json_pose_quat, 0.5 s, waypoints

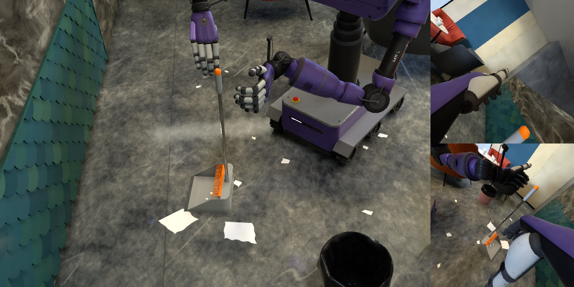R 614 -411 613, 0 0 -100, 64 76 0, 168, tips 26 -19 216, 37 182 218, 7 183 219, -22 184 213, -49 181 180. L 894 -33 787, 87 -48 8, -47 -87 -11, 0, tips 112 -167 139, 41 -141 184, 8 -147 194, -23 -137 185, -55 -120 159. Camera 2016 1059 1975, -49 -53 -69, -68 73 -8
{"right": {"position": [0.614, -0.411, 0.613], "rotation": [0.000, 0.343, 0.939, -0.002], "gripper": 0.168, "thumb": [0.026, -0.019, 0.216], "index": [0.037, 0.182, 0.218], "middle": [0.007, 0.183, 0.219], "ring": [-0.022, 0.184, 0.213], "little": [-0.049, 0.181, 0.180]}, "left": {"position": [0.894, -0.033, 0.787], "rotation": [0.143, 0.647, -0.208, 0.719], "gripper": 0.000, "thumb": [0.112, -0.167, 0.139], "index": [0.041, -0.141, 0.184], "middle": [0.008, -0.147, 0.194], "ring": [-0.023, -0.137, 0.185], "little": [-0.055, -0.120, 0.159]}}

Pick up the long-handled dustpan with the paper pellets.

{"right": {"position": [0.613, -0.411, 0.614], "thumb": [0.026, -0.018, 0.216]}, "left": {"position": [0.941, -0.176, 0.795], "rotation": [0.153, 0.639, -0.213, 0.723], "thumb": [0.113, -0.168, 0.139], "index": [0.041, -0.141, 0.183], "little": [-0.055, -0.120, 0.160]}}
